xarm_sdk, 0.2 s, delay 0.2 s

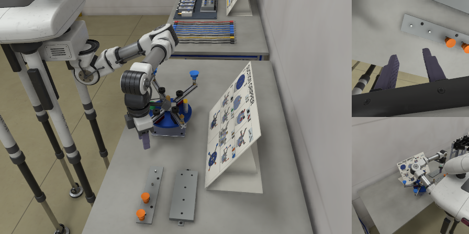R 508 -384 169, -1 0 -100, 41 -91 -1, 42. Base. Camera 661 -1060 820, -5 77 -63, 100 2 -5
arm.set_servo_cartesian([508.1, -384.4, 169.1, -179.7, 0.2, 24.2])
arm.set_gripper_position(322)
base.move(0.0, 0.0, 0.0)

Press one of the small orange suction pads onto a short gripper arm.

arm.set_servo_cartesian([508.7, -473.8, 138.5, -180.1, 0.2, 24.1])
base.move(0.0, 0.1, 0.0)
